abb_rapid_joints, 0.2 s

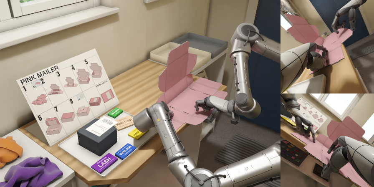R joints 111 20 -98 122 -140 104 -48, 529 46 816, 55 -2 -84, 83 -4 55, 25, tips 15 21 122, 17 78 124, 7 47 80, -11 43 71. L joints 48 56 -33 96 115 -63 -48, 650 185 784, 5 -38 -92, -13 91 -38, 0, tips 27 -85 102, 31 -119 131, 5 -43 69, -10 -40 63. Torso joints 506. Base. Camera 169 1100 1591, 48 -71 -52, -83 -56 0
T_ROB_R: MoveAbsJ [110.5,20.3,-98.0,122.0,-140.1,104.2,-48.1], vmax, fine, tool0;
T_ROB_R: g_MoveTo 25.4;
T_ROB_R: Set_thumb [14.8,21.0,122.4];
T_ROB_R: Set_index [17.1,78.5,123.8];
T_ROB_R: Set_middle [6.5,46.7,80.0];
T_ROB_R: Set_ring [-10.7,43.2,71.4];
T_ROB_L: MoveAbsJ [47.8,56.1,-33.1,96.5,114.6,-62.6,-47.7], vmax, fine, tool0;
T_ROB_L: g_MoveTo 0.0;
T_ROB_L: Set_thumb [27.2,-84.9,101.6];
T_ROB_L: Set_index [30.9,-118.9,131.0];
T_ROB_L: Set_middle [5.5,-43.2,69.1];
T_ROB_L: Set_ring [-10.5,-40.4,63.3];
Set_torso [506.5];
Set_base [0.0,0.0,0.0];

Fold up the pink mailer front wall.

T_ROB_R: MoveAbsJ [113.9,23.3,-97.3,120.8,-135.2,98.5,-50.7], vmax, fine, tool0;
T_ROB_R: g_MoveTo 23.5;
T_ROB_R: Set_thumb [15.4,22.4,122.1];
T_ROB_R: Set_middle [6.6,46.2,79.6];
T_ROB_R: Set_ring [-10.7,43.4,71.0];
T_ROB_L: MoveAbsJ [48.4,56.2,-34.7,96.7,112.5,-62.9,-46.9], vmax, fine, tool0;
T_ROB_L: Set_thumb [27.2,-83.4,103.2];
T_ROB_L: Set_index [28.0,-93.1,136.8];
T_ROB_L: Set_middle [5.8,-42.8,69.0];
T_ROB_L: Set_ring [-10.4,-40.4,63.8];
Set_torso [504.7];
Set_base [0.0,-0.1,0.0];
